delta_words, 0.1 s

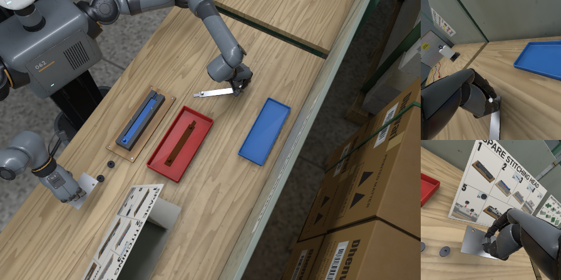R -373 1013 232, 0 100 0, 64 0 -77, 2, tips 17 32 123, 24 56 125, 6 45 63, -14 43 56. L 154 1108 673, 0 100 0, -78 0 -63, 8, tips 17 -33 124, 24 -58 125, 6 -57 125, -13 -40 67. Base. Camera 1140, 3 93 37, 100 -3 0

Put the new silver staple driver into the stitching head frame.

R up 1 close 2t504515495i499486494m500500500r500500500 L right 0 close 8t501489497i500505498m500503498r500500500 B500500500
